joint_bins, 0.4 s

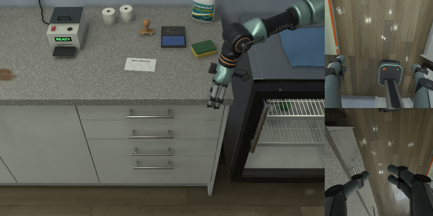R joints -12 88 109 -90 64 113, 458 -447 294, 23 17 -96, 8 98 19, 36, tips 0 -28 145, 12 25 146, -12 25 146. L joints 57 0 58 0 -115 90, 656 237 320, 0 0 -100, 0 -100 0, 126, tips 0 75 145, 12 -74 147, -12 -74 147. Torso joints 807. Camera 602 325 1172, 2 -64 -77, -100 -1 -1

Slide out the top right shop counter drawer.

133 100 114 118 102 124 79 128 124 130 128 133 129 128 133 129 129 128 127 128 127 128 255 128 128 128 128 128 128 128 128 128 125
